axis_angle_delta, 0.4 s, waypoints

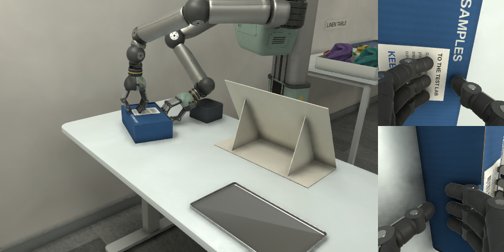R 485 -21 793, 84 8 -54, 54 5 84, 13, tips 0 -17 145, 23 14 146, 0 14 146, -23 14 146. L 631 -10 849, 7 1 -100, 99 9 7, 23, tips 0 21 145, 23 -18 147, 0 -20 147, -23 -20 147. Base. Camera 837 1413 1361, -28 -88 -38, -95 30 2

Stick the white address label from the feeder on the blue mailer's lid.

right position: 0.0 -0.1 -0.1; rotation: -0.53 0.82 -0.22 0.3; gripper: 1.7; thumb: 0.0 0.0 0.0; index: 0.0 0.2 0.1; middle: 0.0 0.4 0.1; ring: 0.0 0.4 0.1
left position: -2.2 -0.2 -0.4; rotation: -0.61 -0.37 -0.70 0.2; gripper: 2.6; thumb: 0.0 0.0 0.0; index: 0.0 -0.4 0.1; middle: 0.0 -0.3 0.1; ring: 0.0 -0.3 0.1
base: 0.0 0.0 0.0
